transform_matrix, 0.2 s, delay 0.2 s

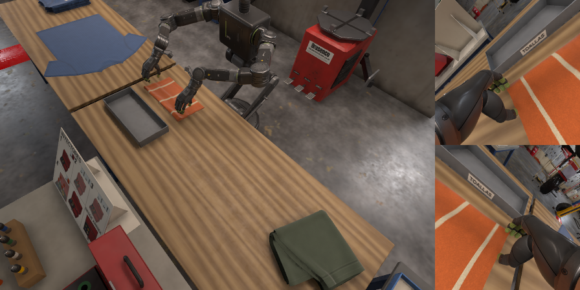R 601 -152 67, -1 0 -100, 100 7 -1, 55, tips 15 12 124, 21 82 125, 3 82 125, -12 82 122, -28 85 109. L 596 165 68, -1 0 -100, -100 3 1, 55, tips 15 -12 124, 21 -82 125, 4 -82 125, -13 -82 122, -27 -85 110. Base. Camera 1146 1012 1095, -42 -42 -81, -76 65 6
right matrix: -0.072 0.997 -0.011 0.601 0.997 0.072 -0.003 -0.152 -0.002 -0.012 -1.000 0.067; gripper: 0.055; thumb: 0.015 0.012 0.124; index: 0.021 0.082 0.125; middle: 0.003 0.082 0.125; ring: -0.012 0.082 0.122; little: -0.028 0.085 0.109
left matrix: -0.029 -0.999 -0.012 0.596 -1.000 0.029 0.000 0.165 0.001 0.012 -1.000 0.068; gripper: 0.055; thumb: 0.015 -0.012 0.124; index: 0.021 -0.082 0.125; middle: 0.004 -0.082 0.125; ring: -0.013 -0.082 0.122; little: -0.027 -0.085 0.110
base: 0.000 0.000 0.000

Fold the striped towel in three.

right matrix: -0.072 0.997 0.020 0.576 0.997 0.072 -0.004 -0.146 -0.005 0.020 -1.000 0.067; gripper: 0.057; thumb: 0.015 0.011 0.124; index: 0.021 0.083 0.125; middle: 0.004 0.082 0.125; ring: -0.012 0.084 0.122
left matrix: -0.030 -0.999 0.020 0.571 -1.000 0.030 0.001 0.165 -0.002 -0.020 -1.000 0.068; gripper: 0.057; thumb: 0.015 -0.011 0.124; ring: -0.013 -0.083 0.122
